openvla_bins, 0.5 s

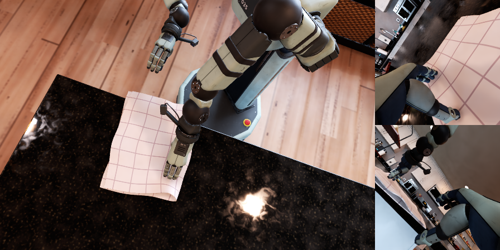R -95 -184 910, -41 88 26, -7 25 -97, 75, tips 13 -5 104, 18 83 105, 3 83 105, -10 83 102. L -46 104 846, -15 33 93, 29 -89 36, 81, tips 13 5 103, 18 -89 104, 3 -89 106, -10 -90 102. Camera 1765, 13 -31 -94

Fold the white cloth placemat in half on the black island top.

128 128 128 128 128 128 238 128 128 128 128 128 128 128 128 128 128 128 128 133 117 132 127 132 139 254 129 128 128 128 128 128 128 128 128 128 128 128
